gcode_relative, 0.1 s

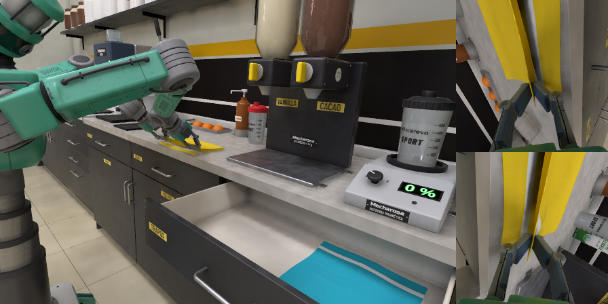R 627 -75 930, 74 6 -67, 66 5 75, 3. L 604 151 930, 74 6 -67, -67 -6 -74, 3. Base. Camera 21 -980 1188, 63 74 -25, 77 -64 4

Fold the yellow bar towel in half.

T1 G91 G1 X-2.0 Y-0.6 Z-0.7 A0.0 B0.0 C0.0 S14.1
T2 G91 G1 X-1.8 Y-0.6 Z-0.7 A0.0 B0.0 C0.0 S14.0
